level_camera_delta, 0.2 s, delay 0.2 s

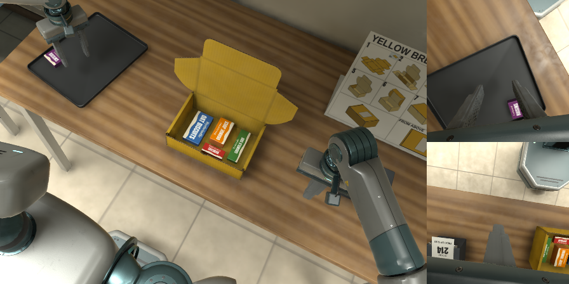R 315 883 310, -1 100 0, -90 0 44, 0. L -344 982 768, 1 100 -1, -79 0 -61, 62. Base. Camera 1861, 8 89 45, 100 -9 0

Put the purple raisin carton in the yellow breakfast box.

R500500500500500500500 L408520551501484501500 B500500500
